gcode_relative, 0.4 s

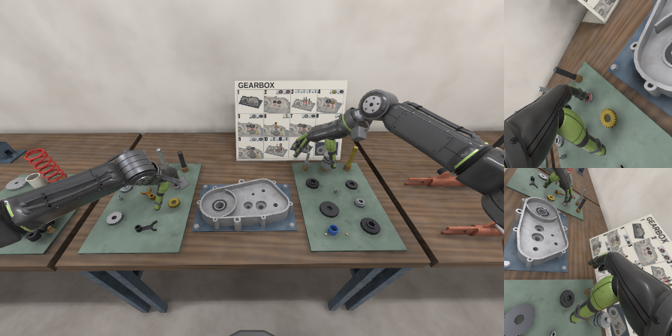R 585 -196 123, 0 0 -100, 49 87 0, 96, tips 15 -12 123, 21 106 124, 4 106 125, -13 107 122, -28 104 102. L 528 275 26, -3 25 -97, -98 16 7, 96, tips 15 13 123, 23 -97 126, 7 -106 126, -10 -40 66, -22 -39 60. Base. Head 0 43. Camera 106 0 533, 73 0 -68, 0 -100 0

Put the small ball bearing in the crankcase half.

T2 G91 G1 X7.5 Y-2.8 Z17.1 A-1.2 B-0.2 C-1.0 S90.9
T2 M100 (thumb) 0.1 -7.0 2.0
T2 M100 (index) 1.1 -1.6 -0.4
T2 M100 (middle) 0.1 4.7 0.1
